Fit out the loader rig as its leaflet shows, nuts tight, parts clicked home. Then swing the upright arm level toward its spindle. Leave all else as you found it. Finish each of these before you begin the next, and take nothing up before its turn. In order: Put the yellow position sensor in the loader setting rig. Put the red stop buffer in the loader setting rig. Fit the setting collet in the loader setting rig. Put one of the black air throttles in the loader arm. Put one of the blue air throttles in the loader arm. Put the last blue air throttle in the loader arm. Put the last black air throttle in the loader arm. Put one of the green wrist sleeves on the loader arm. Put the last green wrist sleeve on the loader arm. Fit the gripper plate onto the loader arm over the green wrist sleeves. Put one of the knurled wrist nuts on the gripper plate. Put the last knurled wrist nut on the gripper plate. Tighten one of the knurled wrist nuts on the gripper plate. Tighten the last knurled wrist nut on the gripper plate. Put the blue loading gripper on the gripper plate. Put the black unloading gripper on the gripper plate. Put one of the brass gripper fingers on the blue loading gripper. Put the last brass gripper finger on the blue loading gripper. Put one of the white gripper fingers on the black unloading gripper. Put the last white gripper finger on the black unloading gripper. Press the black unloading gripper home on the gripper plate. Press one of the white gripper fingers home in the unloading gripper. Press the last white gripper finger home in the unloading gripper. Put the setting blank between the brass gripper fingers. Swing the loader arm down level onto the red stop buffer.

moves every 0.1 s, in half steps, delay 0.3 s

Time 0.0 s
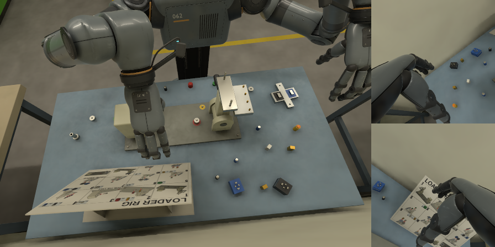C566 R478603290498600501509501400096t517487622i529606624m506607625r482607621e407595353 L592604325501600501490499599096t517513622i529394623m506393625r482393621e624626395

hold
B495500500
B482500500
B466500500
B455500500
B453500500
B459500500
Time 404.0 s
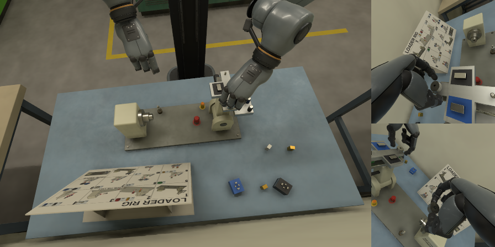C566 R467608343498600500535501406010t518527608i525563609m506545564r486543556e398521418 L530618319502600501557498582021t517479623i526428625m506456575r487460567e606574403

L499500502498400499500
L499498502498414499500e447502460
L499500502499436497500
L500498500499462497500
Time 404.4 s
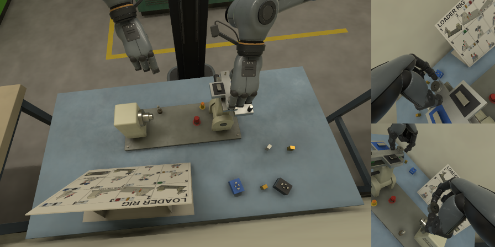C566 R467607343498600500534501406010t518527608i525563609m506545564r486543556e398521418 L530617319500600501487499599021t517479623i526428625m506456575r487460567e599578397

hold
hold
Rt500505498
Lt500499500
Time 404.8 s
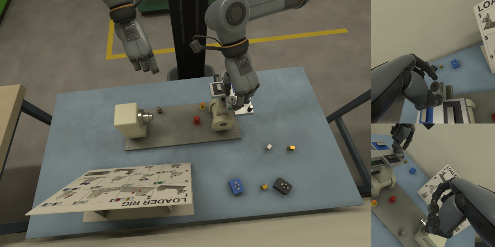C566 R466608343498600500534501406010t518527608i525563609m506545564r486543556e398521418 L530617320500600500449500586021t517479623i526428625m506456575r487460567e592578393

Lt500495500i499504500
hold
Lt500496500
Lt500496500i499504500
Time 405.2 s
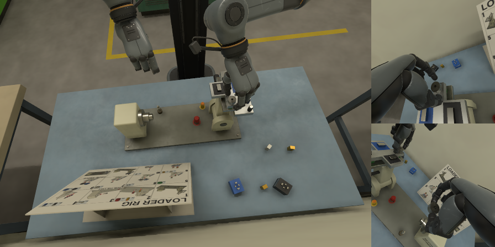C566 R467607343498600500535501406010t517528608i525563609m506545564r486543556e398521418 L530617320501600500449500586020t517479623i526429625m506456575r487460567e592578393

Lt500496500
Lt500499500i499504500
Lt500502500i499504500
Lt500498500i500501500
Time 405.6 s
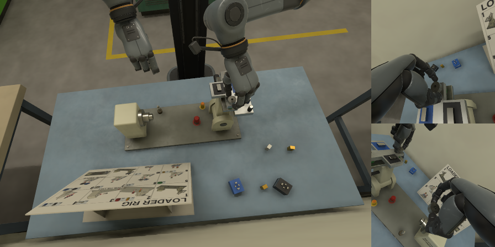C566 R467607343498600500535501406010t517528608i525563609m506545564r486543556e398521418 L530617320501600500449500586012t517474624i525434625m506456575r487460567e592578393

Lt501493498i500505498m500500499r500500498
Lm500500497r500500497
L500500500500512500500t501494499r500500497
L500500500500530500500m500500497r500500497
L503500499500554500500m500500497r500500497e541486526
L503500499500574500500t500494499m500500497r500500497
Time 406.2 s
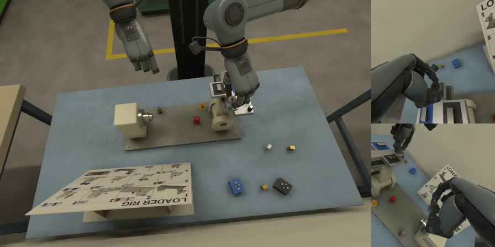C566 R466607343498600500534501406010t517528608i525563609m506545564r486543556e398521418 L530617320501600501450500587010t517472623i525436624m506456573r487460565e593578393

L501500498500586500500t500493499i500506499m500500497
L501500498502588501500t500492498i499507498m500500497r500499498
L499500497502588501500t500491498i499509498m500500497r500499498
L499500497500588500500t500490497i499510497m500500497r500499498
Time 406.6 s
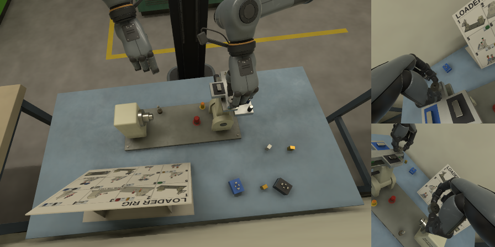C566 R466607343498600500534501406010t517528608i525563609m506545564r486543556e398520418 L530617319502600500492500600009t517472623i525436624m506456569r487460561e602575400

L499500497499588502500t501489497i499511497m500500497r500499498
L499500497501588503500m500499498r500499498
L498500499502588501500
L498500499500588500500r500499499
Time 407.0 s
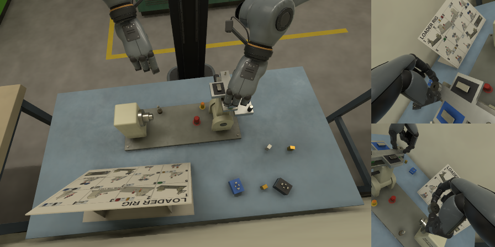C566 R467607343498600500535500406010t517528608i525563609m506545564r486543556e398520418 L529617319502600500555499584008t516471623i525437624m506456565r487459559e606572403

L498500499500588500500
L497500501503590499500
L497500501503590499500
L497500501502590501500
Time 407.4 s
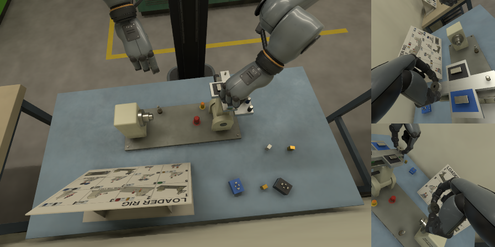C566 R467607343498600500534500406010t517528608i525563609m506545564r486543556e398520418 L529617318502600498594499533009t516471623i525437625m506455564r486458557e600573397

L497500501501588498500
L496500502501588498500
L496500502501576498500
L496500502501558498500
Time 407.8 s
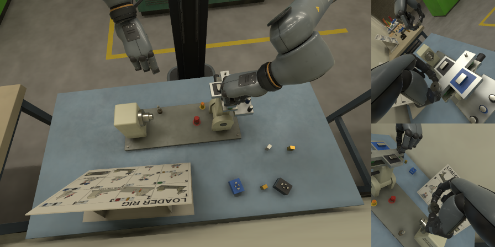C566 R467607343498600500534500406010t517528608i525563609m506545564r486543556e398520418 L528617318500600498595499468009t516471623i525437625m506455564r486457557e583573387

L498498503501536498500
hold
hold
Lt502490497i499508497
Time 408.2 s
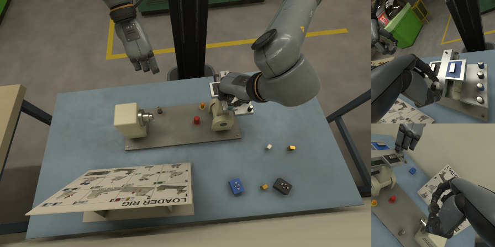C566 R467607343498600500535501406010t517528608i525563609m506545564r486543556e398520418 L527617319500600498568499427009t516471623i525437625m506455564r486457557e567569382

Lt501495499i500504499
Lt501500500i500499500
Lt500501500
Lt500501500i500498500
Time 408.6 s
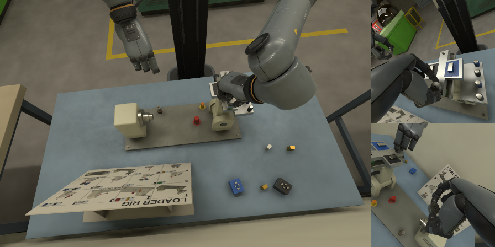C566 R467607343498600500535501406010t517528608i525563609m506545564r486543556e398520418 L527617319500600499566499425009t516472623i525438624m506455564r486457557e566569382

L500500500t500502500i500498500
Lt500503500i500496500
Lt500506500i500494500m500501505r500502504
Lt501504500i501494500m500500506r500502506
Lm500500506r500502507
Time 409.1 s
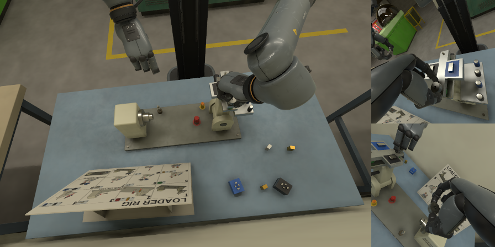C566 R467607343498600500534501406010t517528608i525563609m506545564r486543556e398520418 L527617319500600499566499425014t516475623i525434625m506455564r486457557e566569382

Lm500500506r500501506
hold
Lm500501503
L500500500500486500500m500500502
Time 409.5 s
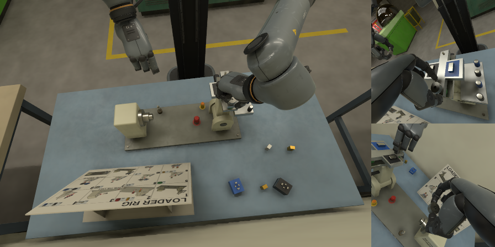C566 R467607343498600500534501406010t517528608i525563609m506545564r486543556e398520418 L527617319500600498566499425021t517479623i526428625m506456571r487460564e566569382

L500500500500464500500e551504511
L503500499500440500500
L505500499500416500500
L505498499499404502500
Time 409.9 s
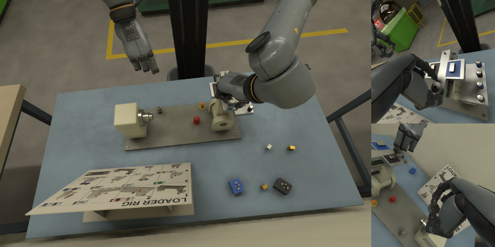C566 R466608343498600500534501406010t517528608i525563609m506545564r486543556e398520418 L527617319501600498574498433021t517479623i526428625m506456575r487460566e571570383

L503498502498402503500e605508554
L502500501499400502500
L502498501499402502500
L502498501498402503500
